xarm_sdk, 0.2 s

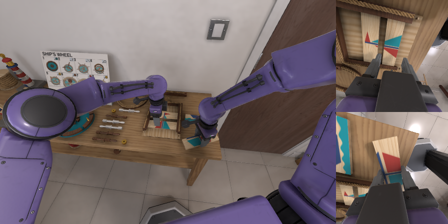R 385 -233 62, 0 0 -100, -100 -8 0, 49. L 536 -60 79, 0 0 -100, -94 33 0, 59. Base. Camera 127 -18 593, 64 -15 -75, -22 -98 0
right.set_servo_cartesian([384.9, -232.8, 62.4, 179.9, 0.2, -85.7])
right.set_gripper_position(442)
left.set_servo_cartesian([536.0, -59.9, 79.4, -179.7, 0.1, -109.2])
left.set_gripper_position(533)
base.move(0.0, 0.0, 0.0)

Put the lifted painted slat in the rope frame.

right.set_servo_cartesian([387.8, -220.2, 66.1, 179.9, 0.2, -72.7])
right.set_gripper_position(352)
left.set_servo_cartesian([534.6, -21.0, 117.7, -180.0, 0.1, -109.2])
